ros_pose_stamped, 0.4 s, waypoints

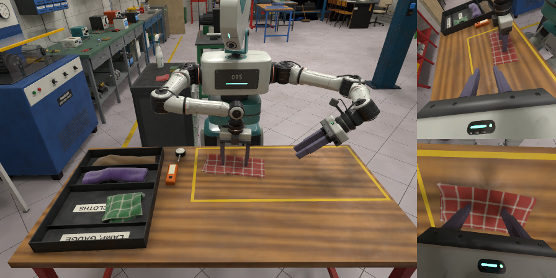R 384 -18 834, 0 0 -100, 12 99 0, 91. L 510 208 979, -4 -75 -67, -99 13 -9, 40. Base. Camera 1299 -106 1535, -85 -2 -53, -1 100 -2
right_pose: {position: {x: 0.3838, y: -0.0182, z: 0.8341}, orientation: {x: -0.062, y: -0.998, z: -0.001, w: 0.000}}
right_gripper: {position: 0.0914}
left_pose: {position: {x: 0.5100, y: 0.2078, z: 0.9791}, orientation: {x: 0.588, y: -0.698, z: 0.299, w: 0.279}}
left_gripper: {position: 0.0402}
base: {forward: 0.0000, left: 0.0000, turn_left: 0.000}

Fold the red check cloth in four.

right_pose: {position: {x: 0.3835, y: -0.0181, z: 0.8370}, orientation: {x: -0.064, y: -0.998, z: 0.000, w: 0.000}}
right_gripper: {position: 0.0919}
left_pose: {position: {x: 0.5104, y: 0.2076, z: 0.9792}, orientation: {x: 0.588, y: -0.698, z: 0.299, w: 0.279}}
